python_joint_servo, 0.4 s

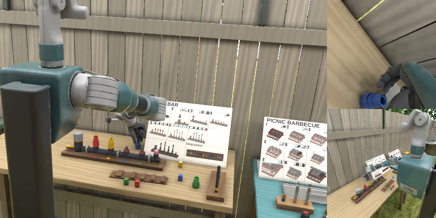R joints 67 20 -93 64 31 -62 59, 687 -104 41, 0 -31 -95, 100 0 0, 42, tips 15 18 124, 24 75 125, 7 76 125, -10 40 66, -21 39 60. Torso joints 820. Base. Camera -869 -568 745, 93 20 -30, 22 -97 5
arm.servo_j([1.170, 0.353, -1.623, 1.120, 0.538, -1.089, 1.028])
arm.gripper.move(0.042)
arm.move_thumb(0.015, 0.018, 0.124)
arm.move_index(0.024, 0.075, 0.125)
arm.move_middle(0.007, 0.076, 0.125)
arm.move_ring(-0.010, 0.040, 0.066)
arm.move_little(-0.021, 0.039, 0.060)
torso.move(0.820)
base.move(0.000, 0.000, 0.000)

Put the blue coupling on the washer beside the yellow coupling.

arm.servo_j([1.143, 0.334, -1.627, 1.077, 0.517, -1.057, 1.039])
arm.move_index(0.023, 0.076, 0.125)
arm.move_middle(0.007, 0.075, 0.125)
arm.move_little(-0.021, 0.040, 0.059)
